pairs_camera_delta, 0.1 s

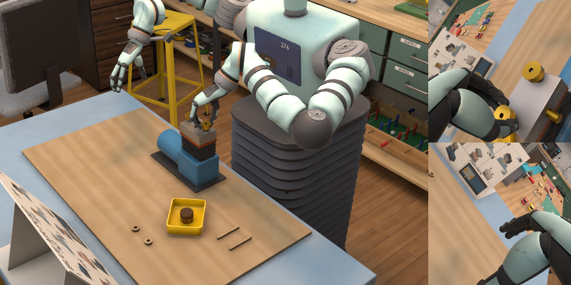R -235 -169 1546, 0 83 56, -66 41 -62, 81, tips 12 -10 103, 18 89 104, 3 89 105. L -24 -54 1450, 0 83 55, 94 -19 29, 20, tips 13 -23 104, 18 -54 105, 3 -57 105. Base. Camera 1767, 1 -83 -55

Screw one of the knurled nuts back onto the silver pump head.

R: position x=+0 y=+0 z=+0 thumb thumb_x=+0 thumb_y=+0 thumb_z=+0 index index_x=+0 index_y=-1 index_z=+0 middle middle_x=+0 middle_y=+0 middle_z=+0 | L: position x=+0 y=+1 z=-1 rotation rx=-0.1 ry=+23.6 rz=+16.0 grip=-15 thumb thumb_x=-1 thumb_y=-7 thumb_z=-1 index index_x=+0 index_y=+3 index_z=+0 middle middle_x=+0 middle_y=+5 middle_z=-2 | base forward=+0 left=+0 turn_left=+0.0
